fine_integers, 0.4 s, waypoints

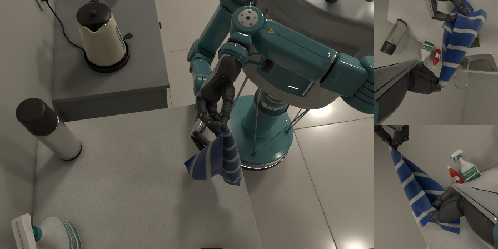R 554 -21 1040, 32 94 -8, 94 -30 14, 0, tips 15 38 125, 21 53 126, 4 51 126. L 587 -32 1255, 75 64 15, -59 55 59, 0, tips 13 -47 124, 22 -51 126, 3 -51 125. Camera 829 36 1749, -37 -23 -90, -58 82 3
55385,-2066,103958,-14623,-12148,-14867,0,1539,3817,12464,2113,5269,12609,397,5115,12562,58739,-3199,125548,-536,15124,10948,0,1257,-4675,12370,2232,-5066,12580,340,-5056,12530

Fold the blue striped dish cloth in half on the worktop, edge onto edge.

55385,-2063,103960,-14623,-12148,-14867,0,1611,5567,11854,1948,3837,12099,478,4246,12247,58737,-3201,125550,-534,15130,10954,0,2061,-8347,10138,1775,-2191,10916,507,-3661,11678
